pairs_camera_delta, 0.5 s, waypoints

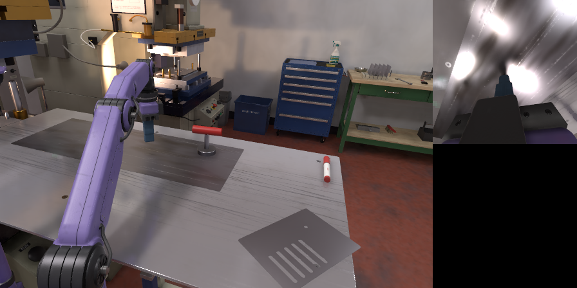R -213 -21 894, -4 91 42, 40 40 -82, 0. Camera 408, 4 -90 -42

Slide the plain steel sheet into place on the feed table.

position x=-3 y=+7 z=+8 rotation rx=+0.2 ry=+0.0 rz=+0.0 grip=+1
